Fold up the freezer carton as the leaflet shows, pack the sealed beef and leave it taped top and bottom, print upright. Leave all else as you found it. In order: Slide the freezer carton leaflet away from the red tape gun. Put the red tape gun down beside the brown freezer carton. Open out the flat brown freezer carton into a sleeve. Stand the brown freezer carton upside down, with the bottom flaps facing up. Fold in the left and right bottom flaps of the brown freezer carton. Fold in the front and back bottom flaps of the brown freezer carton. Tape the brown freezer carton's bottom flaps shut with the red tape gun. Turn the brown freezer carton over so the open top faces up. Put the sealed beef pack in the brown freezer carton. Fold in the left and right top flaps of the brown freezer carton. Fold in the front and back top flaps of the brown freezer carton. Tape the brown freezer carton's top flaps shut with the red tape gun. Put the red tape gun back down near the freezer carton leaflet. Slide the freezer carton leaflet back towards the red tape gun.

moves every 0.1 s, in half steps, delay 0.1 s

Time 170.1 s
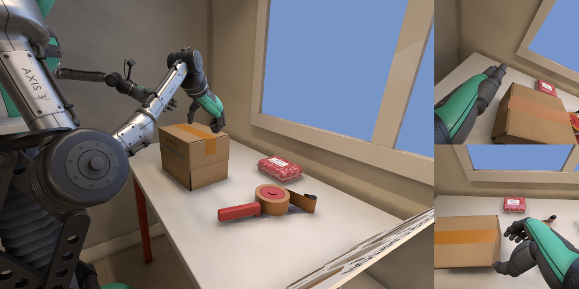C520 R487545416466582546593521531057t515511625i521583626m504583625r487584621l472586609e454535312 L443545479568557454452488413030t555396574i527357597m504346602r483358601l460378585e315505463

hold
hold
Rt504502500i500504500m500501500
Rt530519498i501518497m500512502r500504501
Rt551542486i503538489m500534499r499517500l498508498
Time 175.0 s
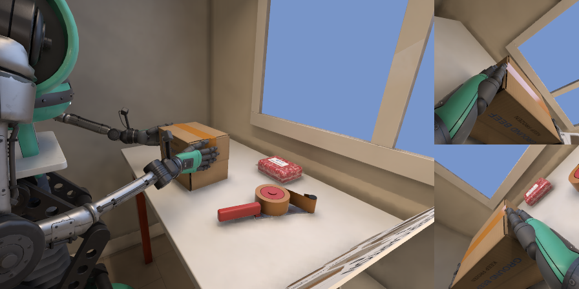C520 R473573432474505597596513525031t556604574i527644596m505655600r483646597l460623585e423561306 L452573461585505448449488415031t556396574i527355595m504345600r482354596l460377585e321539456

Ri500498503 Lm500504505
Lr500503503
Ri500497503m499497504 Lm499504505
Lr500503503
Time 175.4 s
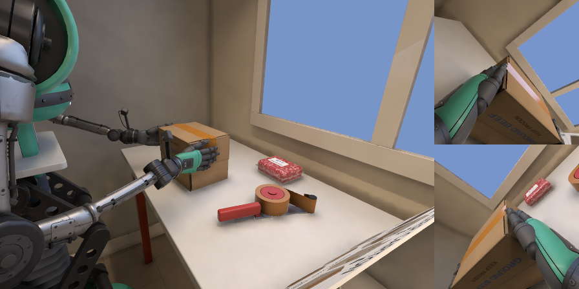C520 R473573432475505597596513525031t556604574i527644596m505655600r482646597l460623585e422561306 L452573461586505449449488415030t556396574i527356596m505346601r482355597l460377585e321540455

R496496505499494502500 L503498493497504501500i500502502r500504504
R497472512493492512500m499495506e463506532 L510474498488504512500m499505505
R501442518482492527500m499495505e430508568 L514444502478504526500r500504505
R506428522473494539500i500497504r500498502e447508584 L517426505470504535500i500503503e503532458
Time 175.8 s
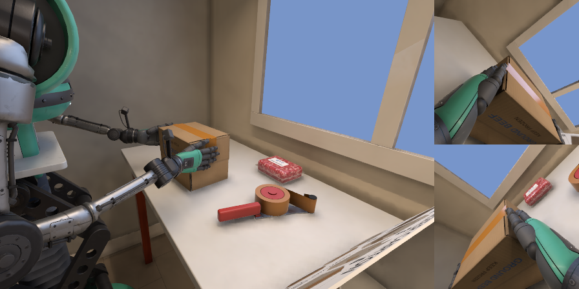C520 R474570433473507596595519525031t556604574i526644596m504655600r482646596l460623585e414562312 L453570462585508449451481415030t555396574i526356596m504346601r482356597l460377585e319542451

R511432524467496543500m500494506e505512580 L518426508466504540500m500505505r500504505e527528483
R517442527465494546500m500494506e560516573 L526436511464504544500r500503504
R522452531465494548500m500495504r501498503e602514567 L531448513464506544500m500505506
R525464534465494546500m500494505r501498502e628504562 L533462518462506543500m501506506r501504504
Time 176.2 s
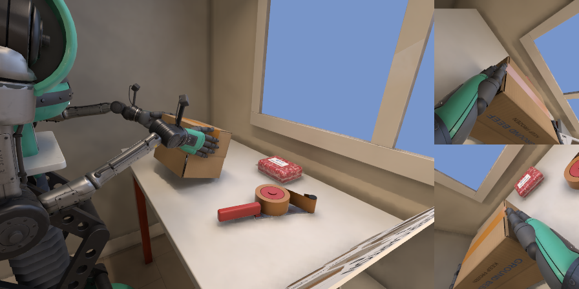C520 R477558437469519593584551517030t556604574i526643597m504654602r482645597l460623585e421564328 L455557465582520447462449423030t556396574i526356596m504346601r482354597l460377585e326546452

R524476536465494546500i501498502m500495504e635490561 L533476520462504543500m501506507r501503503
R522488535465494546500m500497501r500499501e631476560 L532488522462504543500i501503504r501503503
R522498535466494549500m500498500r500498501e624464556 L533500520461504542500r501504504
R526512535466494549500i500498502m500499499r500498502e612456554 L534512523461504542500
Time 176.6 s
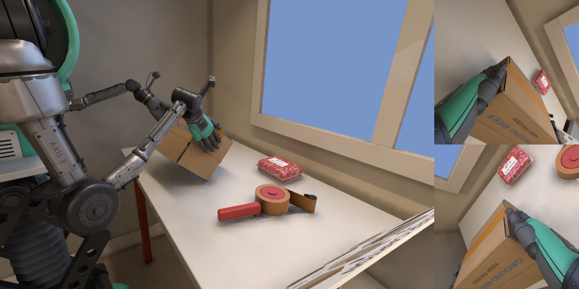C520 R482555443461531587564577501030t556604574i527644597m504655601r482645597l460623585e447560339 L461554471574531441484423439030t556396574i527357597m505346601r482355597l460377585e343542464

R531524535467494547500m500497501e600448551 L537526524461504542500
R530536537467494547500m500499499e589442551 L537536524461504542500i500502502r500504504
R530550537467496547500i500496504m500499500e578436552 L537548524461502542500r500504505
R527554533469498543500i500495505m500496505e563438551 L533552520465502537500
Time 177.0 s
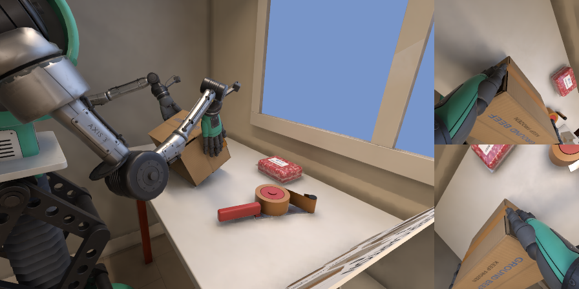C520 R489561449448537577536591480031t556604574i527645595m504655597r482646595l460623585e465549349 L467561477563537432511409461029t556396574i527357597m505347602r483356598l460377585e364537469

R520546526477498534500m500496506r500496505e546446541 L527546513471502529500
R510538517485500524500m500496506e531458530 L518538508479500519500r500503503
R505530513490500518500i500496505m500496506r500495505e521466522 L516530504486500513500i499502502m499505506
R502522512495500513500e515476517 L511524500490500509500
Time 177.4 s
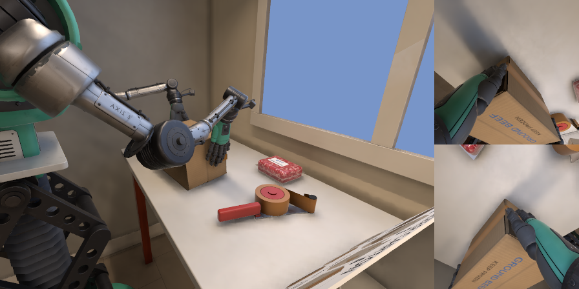C520 R493571453440538571516592465030t556604574i527644596m504654599r483646597l460623585e473539356 L471570481555537425530408476029t556396574i527357597m505347602r483356598l460377585e378532468

Ri500496505m499496505r500496504e507490509
Rm499498504r500496505 Lm500506506
Rm500498504r500496505 Lr500503503
Rm500496505r500497504 L506498492495498496500
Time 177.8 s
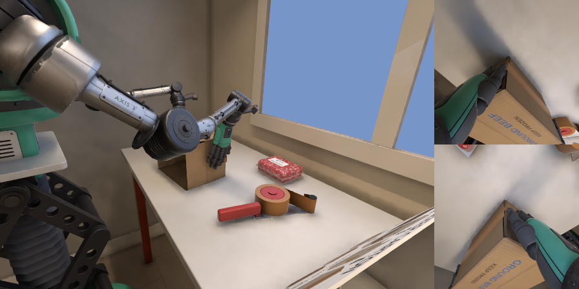C520 R494573454439538569514591462029t556604574i527642598m504654602r482644599l460623585e475537357 L471573482553538424534408478030t556396574i526357597m504347602r482356598l460377585e381532468

R500500494506500500500m500495505r500498503 L497498501496498494500m500505505r500502503
R512500472510500496500i500498502m500494506r500498502e508518456 L477498519501500487500
R514500456520502484500m500498502r500498502e503536421 L462500523512500477500i500502502m500505505
R497500455534502465500i500502498m500501499r500502498 L456502506530498460500i500499499m500501500r500499499
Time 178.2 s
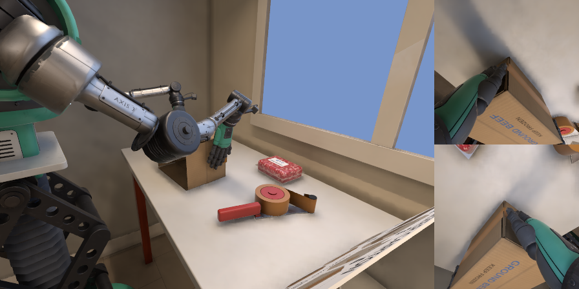C520 R495573450440538571517592465026t556604574i527640600m504649607r482642602l460623585e476540349 L469573484555536425529407476027t556396574i526358599m504351606r482357600l460377585e374534469

R477500462545500450500i500503497m500504496r500503496 L458500482541498448500m500496496r500498497
R465502466548500442500m500503496 L459500470546500441500i500498498
R464504467549500440500r500502497 L462504471545500439500
R467512471551500441500i500501499r500503497 L466512473545500439500m500499499
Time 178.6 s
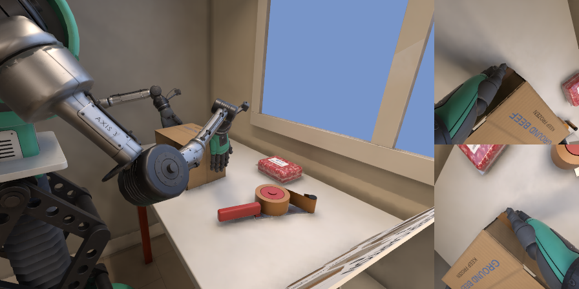C520 R491574443453534582550586493029t556604574i527643598m504652603r483642601l460623585e467552325 L461573481568534435495414449029t556396574i526357597m504347603r482356598l460377585e346543463

R473520476550500443500 L471522477547500440500
R476530479548500442500r500503497 L474530480548500438500
R477534482545502445500r500502497 L477534482545500441500
R483534484538502455500 L481534488535498452500e465510459
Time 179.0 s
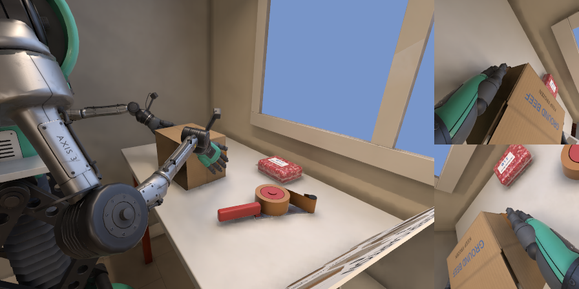C520 R486577439464522591581556519030t556604574i527644597m504653602r483646597l460623585e452557309 L456577477580521444462445426029t556396574i526357597m504347602r482355598l460377585e329548450

R488528488531502463500 L485530494528496464500e489520454
R490526492527502468500r499501498 L490528498526498470500e516548416
R486526498525500471500r499501498 L495526487523498471500e542564385
R480524507524500473500 L502524475523500471500
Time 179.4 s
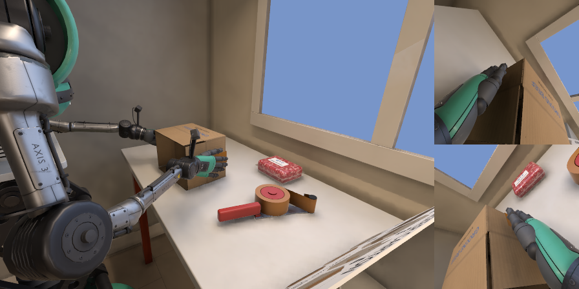C520 R483582437469510595592527527030t556604574i527644597m504653602r483643600l460623585e445559307 L453582475585511448452473417029t556396574i526357597m504347602r482355598l460377585e331556435

R473514517517500479500 L511518468517500479500
R471508527508502490500 L520508467509498489500
R478500526r500503497 L519502475
hold
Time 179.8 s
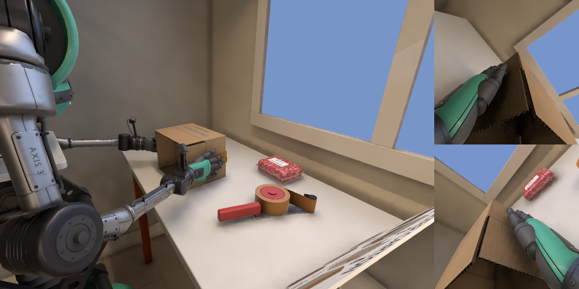C520 R478585441470504595595513529030t556604574i527644597m504653602r482644599l460623585e439561312 L456585470586505450451487414031t556396574i526356596m504345601r482355597l460377585e338561422

Rm501499502r500501499 L506500492
R497500503i500500499m501499502 Li501502503
Ri500499500m501498503r500499500 Li501503503m501503504
Ri500498502 Lt501500500r500501502
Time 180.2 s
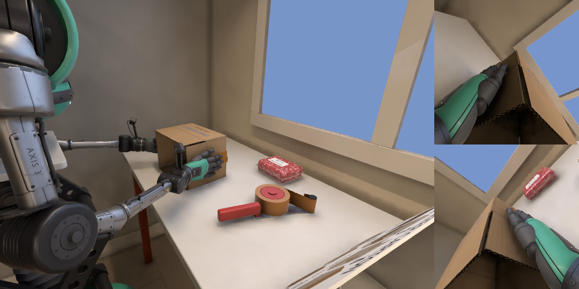C520 R478585441471505596595513528031t556604574i527645595m504656599r482647595l460623584e437562313 L456585469587505451452487413032t556396574i527354595m504345599r482354596l460377585e338561422

R498492504498496506500r500498502l500499501 L504492495496506505500t500500501i500502503m500504505
R498478504492496514500m500497503 L505478493490506513500i500503504m500503503r500502502
R499466502486496518500i499498502m500497504 L505466493486504518500t499500500i500504505r500503503
R497460503485496520500m500496504r500498501 L504464491483504519500t501500500m500504504e448450604
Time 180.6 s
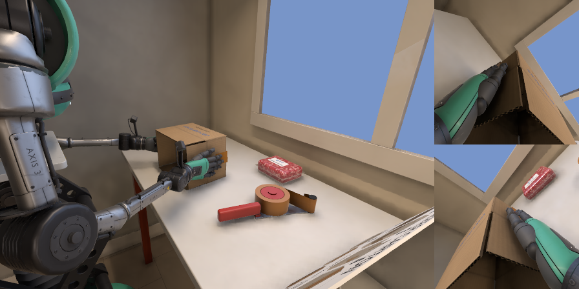C520 R478583441471507595594519527031t556604574i527644596m504655600r482646596l460623585e438561311 L456582469586508450452481414031t556396575i527355595m505345600r482354597l460377585e331557431

R497460503484496522500i500499502m500496505r500498500 L503462488481504520500t500500499i500504504m500505505r500501501e465452589
R498460504482496527500i500498503m501497503r500499500e529494497 L505462487479506524500i500503503r500501501
R498460504479496530500i500499502m501496504r500500498e538492503 L511460489476504527500t499500500i500504504m500505505
R501462503475496533500r500499499e545494512 L513462490473504532500m500505506
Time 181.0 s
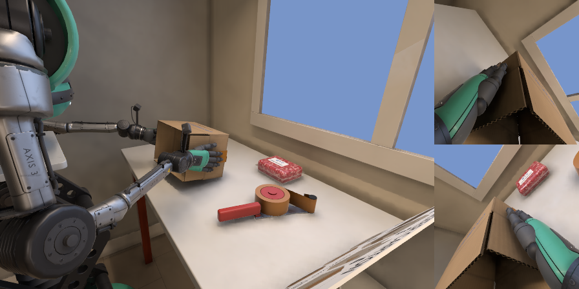C520 R479576441470515594590538523031t556604574i526644596m504655600r482646595l460623585e440561311 L456576468585515449457463418030t555396574i527356596m504346600r482355597l460377585e327552441

R503462503471494538500i501499502m501495506r500496502 L514462493469504537500m500504505
R506466507470494541500i501499501m501495506r500498502 L514468497466504540500m500504505
R507472509469494543500i501498502m501494507l500499502 L515474500464502539500m500505506
R508482512468494545500r500499502 L517484501465502542500
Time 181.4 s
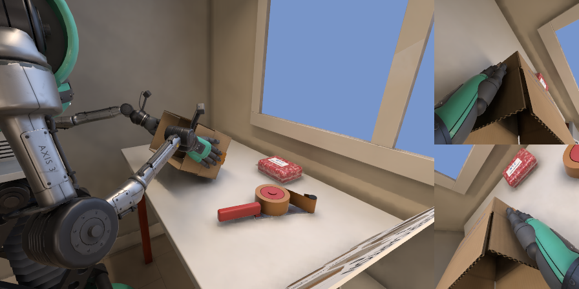C520 R480570440464525590576564512030t556604574i527644597m504655600r482645595l460623585e449560317 L458569468580525445471436429030t555396574i527356596m505346601r482355597l460377585e335553446

R509490510468494545500i500498502r500499503 L518492499463504541500i500504504
R511498511469494543500i500499500m501494506 L520500500464504539500
R512508512467494543500m501494506r500498503l500498502 L522508500464504539500i500504505
R512516514469496543500m501494506r500499501 L523516501464502539500i500505506m499506507
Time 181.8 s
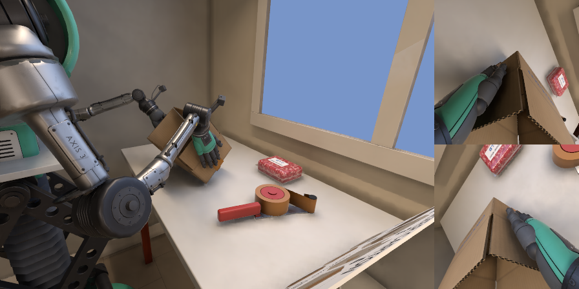C520 R483569441455534583554584495029t556604574i527643598m505654601r482645596l460623586e459556330 L461569469572534439494416446030t555396574i527356596m505346601r482355597l460377585e348550456

R512524514468496545500i500500499r500498503 L523524503462502538500r500502502
R512532514469496543500i500500498m501495506r500499502l500500499 L523534503462502538500i500505505e579474529
R509536515472496540500i500500498r500497503e533466561 L521540502466502535500m499505505e576472525
R505536513477496534500i501501497r500498502e533464546 L519538501471500529500
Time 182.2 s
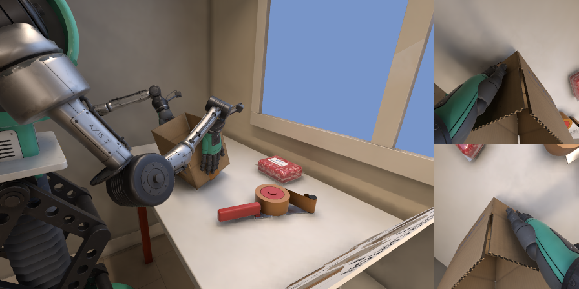C520 R487576443444538573528592474029t556604574i527643598m505654602r482645597l460622586e466550342 L464575471561537430519407468030t555396574i527356596m504346601r482356598l460377585e364545462

R504534510484498528500i501502496e527470535 L514534497476500520500m500505505
R501524509492500518500i500502495m500494506r500497503l500501500 L510522496484500513500i499505506m500507507
R496510505498500510500i500503494r500497503 L507512494
R492502503i500503495r500497504
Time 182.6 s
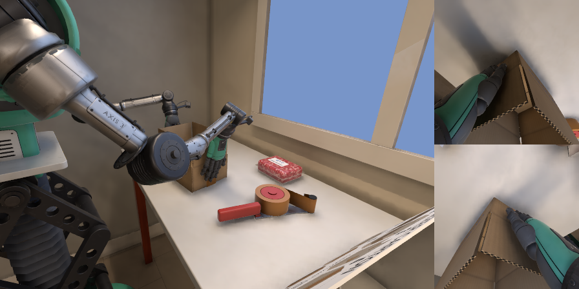C520 R489582444437538568515591462030t556604574i527644596m505653602r482645597l460623585e470546348 L466581471555537425533408479030t555396574i527356596m505347602r482356598l460377585e372542462

Ri500500501r500498503
Ri499498504r500497504l500500499 Lm499506507
R502500494r500497503l500501499 L502502496
R518498473l500500499 L495502502m500506506
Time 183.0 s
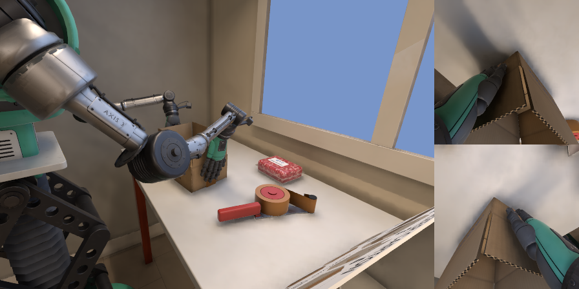C520 R488582444437539567515591462030t556604574i527645595m505653602r482645597l460623585e470546348 L466581471555538425534408478029t555396574i527357597m504347602r482356598l460377585e372542462

R532486455508502501500i500499501 L490502509m500505505r500499500
R537464444510502496500r501500500l500499501 L487500514i500501501m500503503r500499499
R534436440514500487500m500503497r500502498 L484498517i501497497m500497497r500499499
R528410444518498477500m500505495 L483496519i501496496m500495495
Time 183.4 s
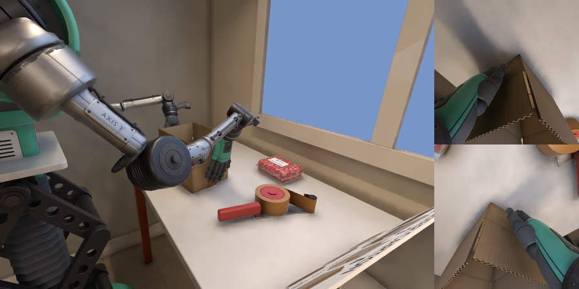C520 R495577435439537570517593466027t556604574i527643597m505648607r483643600l460623585e472547337 L464581473556535425532407481025t555396574i526361601m504352608r482356599l460377585e370542463

R534410460517486466500 L483496519i500497496m500495494r500501500
R548430479511468453500 L485498520r500501500
R563464500502452444500m500501499 L485496520r500497496
R568498518492446442500 L485488520
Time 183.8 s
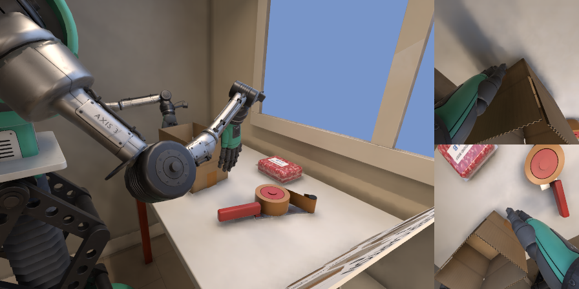C520 R503562427440547565546586480029t556604574i527643597m505653603r482644598l460623585e478542332 L460581477556535425532407481029t555396574i526357597m504347602r483361604l460377585e368542464

R566518528487446443500 L487478516
R565526532485446442500 L490468513
R563528531485446442500 L492460510
R563528531485446442500 L492460508
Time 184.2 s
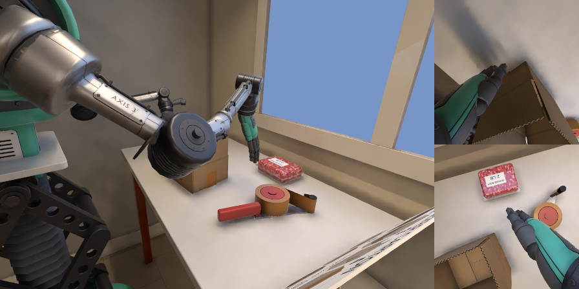C520 R517567432445576536581559500030t556604574i527643597m505653602r482644598l460623585e485533341 L458576480556535425532407481029t555396574i526357597m504347602r483358602l460377585e367540466

R560530532485446442500 L493460506
R560530532485446442500 L495460507
R559532529485444442500 L495460507
R559532529485444442500 L495460507
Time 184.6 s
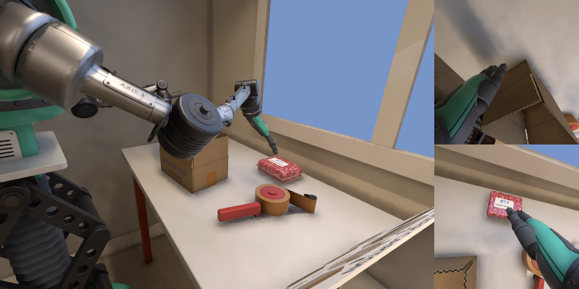C520 R531573437471595509592525530030t556604574i527643597m505653602r482644598l460623585e486528348 L457568482556535425533407481029t555396574i526357597m504347602r483358602l460377585e366538468

R547528522490458452500 L494470504
R523514512496478474500 L497484503
hold
hold
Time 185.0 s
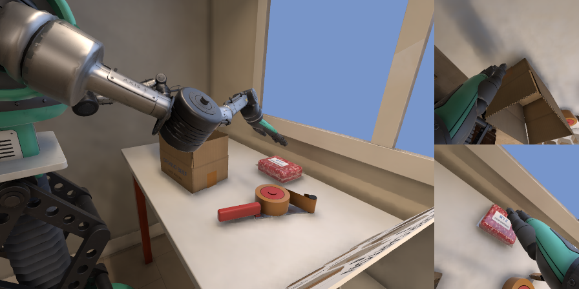C520 R540578440496600498585505552030t556604574i527643597m505653602r482644598l460623585e486527350 L456563483556535425533407481029t555396574i526357597m504347602r483358602l460377585e366537469

R498502499
hold
hold
hold
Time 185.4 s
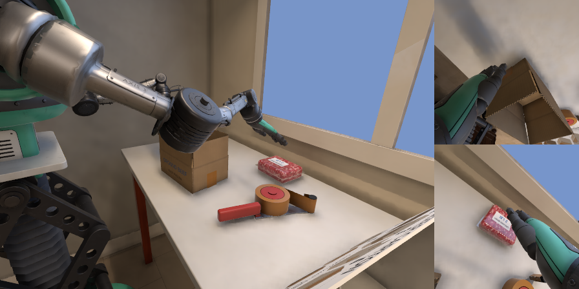C520 R539578440496600498586504552030t556604574i527643597m505653602r482644598l460623585e486527349 L456563482556535425532407481029t555396574i526357597m504347602r483358602l460377585e366537468

R500502500
hold
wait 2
Rt504498501
Rt523479509i498496503m500497502r501500500
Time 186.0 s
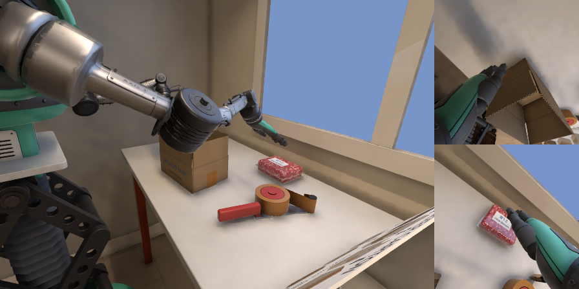C520 R540578440496600498586504552030t557603574i527643597m505653602r482644598l460623585e486527349 L456563482556535425532407481029t555396574i526357597m504347602r483358602l460377585e366537468

Rt529447526i496492507m500493504r502497502l502501500
Rt509415537i495489508m499483505r503494504l505501499
Rt465399532i496491506m499482503r504489505l507502498
Rt434411510m500489500r503493503l507502498
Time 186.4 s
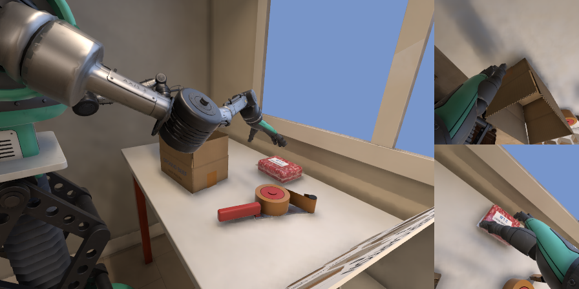C520 R539578440496600498586504552096t573520614i522632605m504636608r485637602l465624584e486527349 L456563482556535425532407481029t555396574i526357597m504347602r483358602l460377585e366537468

Rt444445494m500494500
Rt469474488i500499501m500498500r501497501l502500500
Rt489490493
Rt498496496
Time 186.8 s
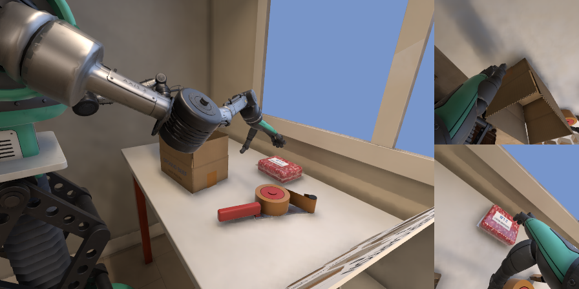C520 R539578440496600498586504552096t516465608i521630607m504631608r487631604l469625584e486527349 L456563482556535425532407481029t555396574i526357597m504347602r483358602l460377585e366537468

Rt498499498
R499498497t499500499 B500500501
R502498494500502500500 B500500502
R505500489 B500500504
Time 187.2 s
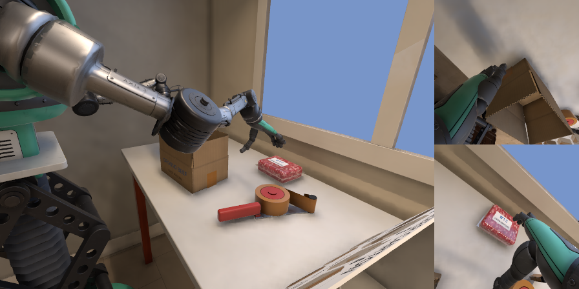C520 R539578440496600498586504552096t515464606i521630607m504631608r488631605l469625583e486527349 L456563483556535425533407481029t555396574i526357597m504347602r483358602l460377585e366537468

R506500485500502500500 B500500506
R507500483500504500500e506496485 B500500507
R509500480 B500500509
R510498476500504500500 B500500511
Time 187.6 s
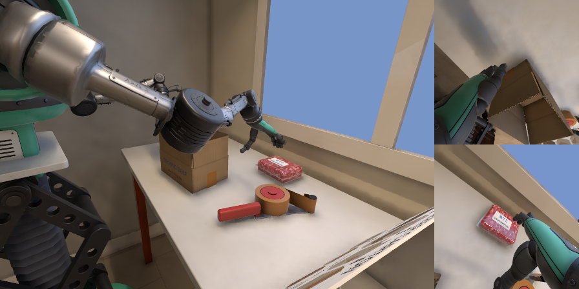C520 R540578439496600498586504551096t515464606i521630607m504631608r488631605l469625583e487527348 L454563484558535426533407482029t555396574i526357597m504347602r483358602l460377585e364537468

R511500474500504500500 B500500512
R513500471500506500500 B500500513
R515500467500506500500 B500500515
R517498464500506500500 B500500517
